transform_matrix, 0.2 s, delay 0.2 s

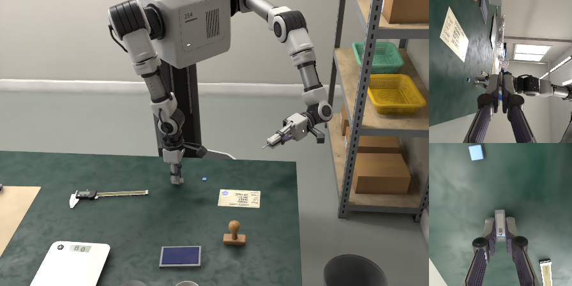R 469 -383 17, -1 0 -100, 64 -77 0, 12. L 643 -123 126, 0 -100 -9, 0 -9 100, 3. Camera 1472 -970 957, -66 49 -57, 62 78 -4
right matrix: 0.768 0.640 -0.008 0.469 0.640 -0.768 -0.005 -0.383 -0.010 -0.002 -1.000 0.017; gripper: 0.012
left matrix: 1.000 0.000 -0.002 0.643 -0.002 -0.091 -0.996 -0.123 0.000 0.996 -0.091 0.126; gripper: 0.003

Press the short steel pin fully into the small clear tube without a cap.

right matrix: 0.765 0.643 -0.009 0.470 0.643 -0.765 -0.004 -0.382 -0.010 -0.003 -1.000 0.024; gripper: 0.008
left matrix: 1.000 -0.002 -0.001 0.643 -0.001 -0.091 -0.996 -0.123 0.002 0.996 -0.091 0.126; gripper: 0.000
